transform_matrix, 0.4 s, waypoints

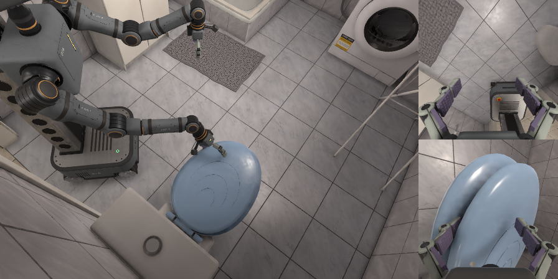R 694 -283 472, 52 -33 -79, 59 -52 61, 105. L 641 217 679, 0 0 -100, 0 -100 0, 106. Camera 523 -778 1646, 11 44 -89, 99 -13 6
right matrix: 0.618 0.590 0.520 0.694 0.783 -0.524 -0.335 -0.283 0.075 0.614 -0.785 0.472; gripper: 0.105
left matrix: 1.000 0.000 -0.002 0.641 0.000 -1.000 0.000 0.217 -0.002 0.000 -1.000 0.679; gripper: 0.106

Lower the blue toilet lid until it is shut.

right matrix: 0.607 0.685 0.403 0.693 0.794 -0.538 -0.281 -0.273 0.025 0.491 -0.871 0.464
left matrix: 1.000 0.000 -0.001 0.641 0.000 -1.000 0.000 0.217 -0.001 0.000 -1.000 0.679
